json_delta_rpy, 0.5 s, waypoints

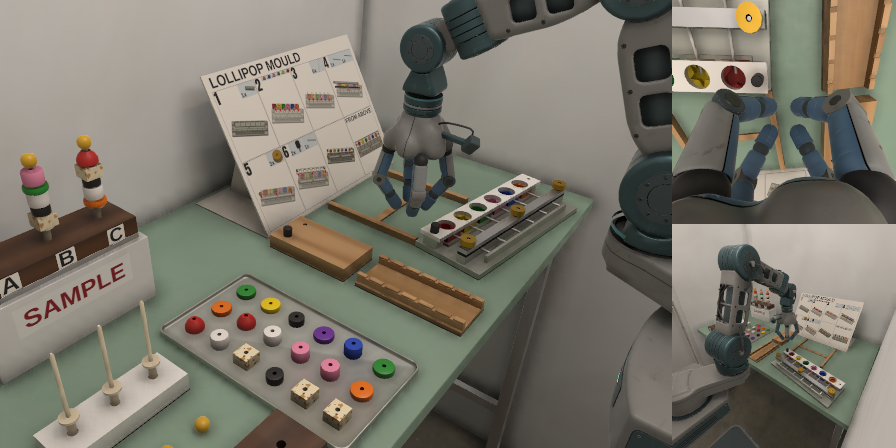R 571 -26 950, 0 0 -100, 78 63 0, 29, tips 0 -24 157, 24 0 157, 0 24 157, -24 0 157. Base. Camera 143 758 1434, 51 -68 -52, -79 -62 4

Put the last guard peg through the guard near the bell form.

{"arm": {"position": {"x": 151.5, "y": 130.8, "z": -24.6}, "rotation": {"roll": -0.3, "pitch": 0.0, "yaw": 5.3}, "thumb": {"thumb_x": 0.0, "thumb_y": 0.4, "thumb_z": 0.1}, "index": {"index_x": 0.4, "index_y": 0.0, "index_z": 0.5}, "middle": {"middle_x": 0.0, "middle_y": 0.1, "middle_z": 0.0}, "ring": {"ring_x": -0.1, "ring_y": 0.0, "ring_z": 0.0}}}
